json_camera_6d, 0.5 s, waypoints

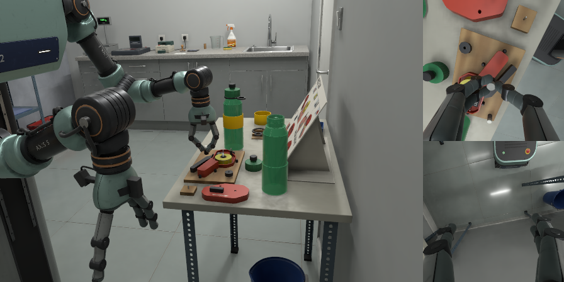R -148 178 601, 5 93 36, 37 -35 86, 126, tips 0 -75 146, 12 74 147, -12 74 147. L -22 20 1179, 8 93 36, -100 9 -2, 5, tips 0 11 145, 12 -9 146, -12 -13 146. Base. Camera 536, -5 -93 -36
{"right": {"position": [-0.148, 0.178, 0.601], "rotation": [-0.927, -0.091, 0.363, 0.371, -0.347, 0.861], "gripper": 0.126, "thumb": [0.000, -0.075, 0.146], "index": [0.012, 0.074, 0.147], "middle": [-0.012, 0.074, 0.147]}, "left": {"position": [-0.022, 0.020, 1.179], "rotation": [0.049, 0.358, -0.932, -0.996, 0.090, -0.018], "gripper": 0.005, "thumb": [0.000, 0.011, 0.145], "index": [0.012, -0.009, 0.146], "middle": [-0.012, -0.013, 0.146]}, "base": [0.000, 0.000, 0.000]}

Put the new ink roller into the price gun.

{"right": {"position": [-0.148, 0.178, 0.601], "rotation": [-0.927, -0.091, 0.363, 0.372, -0.346, 0.862], "gripper": 0.126, "thumb": [0.000, -0.075, 0.146], "index": [0.012, 0.074, 0.147], "middle": [-0.012, 0.074, 0.147]}, "left": {"position": [0.030, -0.016, 1.292], "rotation": [0.050, 0.358, -0.932, -0.993, 0.117, -0.008], "gripper": 0.000, "thumb": [0.000, 0.004, 0.142], "index": [0.012, -0.005, 0.144], "middle": [-0.012, -0.005, 0.143]}, "base": [0.000, 0.000, 0.000]}
